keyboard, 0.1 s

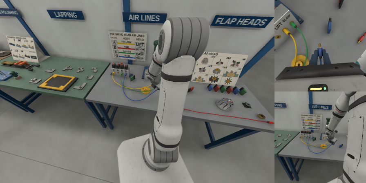R 189 565 549, 39 88 27, 57 0 -82, 16. Base. Head -15 48. Camera 665, 0 74 67, 100 0 0

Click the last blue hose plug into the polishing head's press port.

> a4 r2 w16 q4 x16
